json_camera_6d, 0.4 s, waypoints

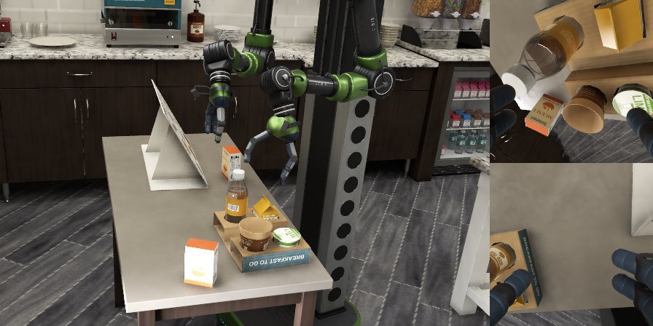R -89 -89 1683, -14 94 31, -26 -34 90, 68, tips 0 -43 146, 12 42 146, -12 42 146. L 58 8 1557, -41 91 0, 91 41 4, 94, tips 0 56 145, 12 -55 147, -12 -55 147. Base. Camera 811, 6 -92 -38
{"right": {"position": [-0.089, -0.089, 1.683], "rotation": [-0.956, -0.042, -0.291, -0.260, -0.340, 0.904], "gripper": 0.068, "thumb": [0.000, -0.043, 0.146], "index": [0.012, 0.042, 0.146], "middle": [-0.012, 0.042, 0.146]}, "left": {"position": [0.058, 0.008, 1.557], "rotation": [-0.041, -0.015, 0.999, 0.911, 0.409, 0.043], "gripper": 0.094, "thumb": [0.000, 0.056, 0.145], "index": [0.012, -0.055, 0.147], "middle": [-0.012, -0.055, 0.147]}, "base": [0.000, 0.000, 0.000]}

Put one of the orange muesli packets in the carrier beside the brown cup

{"right": {"position": [-0.148, -0.157, 1.785], "rotation": [-0.964, -0.140, -0.226, -0.172, -0.321, 0.931], "gripper": 0.069, "thumb": [0.000, -0.043, 0.146], "index": [0.012, 0.042, 0.146], "middle": [-0.012, 0.043, 0.146]}, "left": {"position": [0.018, -0.020, 1.643], "rotation": [-0.576, -0.344, 0.741, 0.655, 0.348, 0.671], "gripper": 0.094, "thumb": [0.000, 0.057, 0.145], "index": [0.012, -0.055, 0.147], "middle": [-0.012, -0.055, 0.147]}, "base": [0.000, 0.000, 0.000]}
